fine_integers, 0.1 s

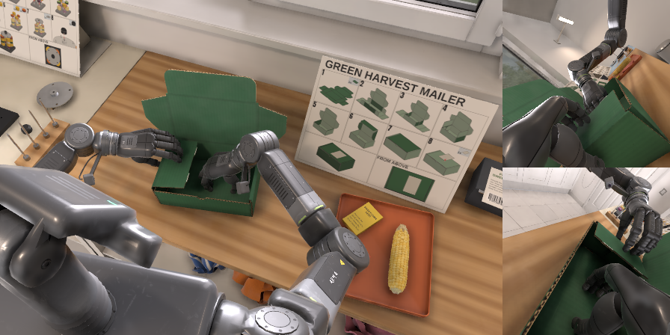R 472 -5 777, 1 0 -100, -1 100 0, 48, tips 15 15 125, 21 77 125, 4 80 125, -12 80 122, -27 82 110. L 489 135 847, 29 -56 -78, -3 81 -59, 60, tips 15 -2 126, 21 -76 126, 4 -79 125, -12 -75 121, -27 -77 109. Base. Camera -73 -234 1728, 54 14 -83, 21 -98 -3
47175,-498,77749,-186,31323,31,4825,1499,1523,12452,2095,7683,12530,428,8014,12539,-1230,7967,12153,-2694,8206,10966,48852,13453,84714,-1652,27298,-8858,6032,1479,-250,12588,2100,-7631,12568,380,-7931,12515,-1248,-7493,12142,-2718,-7685,10914,0,0,0

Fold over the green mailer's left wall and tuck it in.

46913,-703,76457,-182,31403,-2,5039,1616,1597,12492,2095,8299,12529,428,7910,12583,-1228,7896,12173,-2700,8220,10964,48972,13206,84003,-1343,27976,-6422,5603,1472,-515,12592,2100,-7331,12568,379,-7750,12515,-1248,-7293,12142,-2718,-7485,10914,1,5,-1
